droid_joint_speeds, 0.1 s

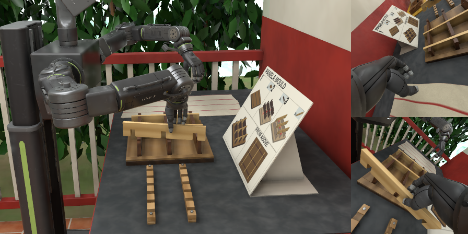R joints 102 72 -97 110 128 -73 -56, 413 -238 931, -6 2 -100, -2 100 2, 7, tips 13 30 104, 18 51 105, 4 49 105, -11 47 102, -23 47 92. L joints 116 74 -108 114 107 -57 -14, 472 256 952, 1 1 -100, -63 77 0, 28, tips 12 -19 105, 18 -59 106, 3 -60 105, -10 -60 102, -23 -61 92. Torso joints 606. Base. Camera 480 -1431 1392, -4 94 -34, 100 4 -1

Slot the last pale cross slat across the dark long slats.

[-0.01, -0.49, -0.09, -0.11, 0.13, 0.03, -0.16, 1.00, 0.000, 0.000, 0.000, 0.000, 0.000, 0.000, 0.000, 0.000, 0.000, 0.000, 0.000, 0.000, 0.000, 0.000, 0.000, 0.00, 0.00, 0.00, 0.00, 0.00, 0.00, 0.00, 0.65, 0.000, 0.000, 0.000, 0.000, 0.000, 0.000, 0.000, 0.000, 0.000, 0.000, 0.000, 0.000, 0.000, 0.000, 0.000, -0.001, 0.000, 0.000, 0.00]
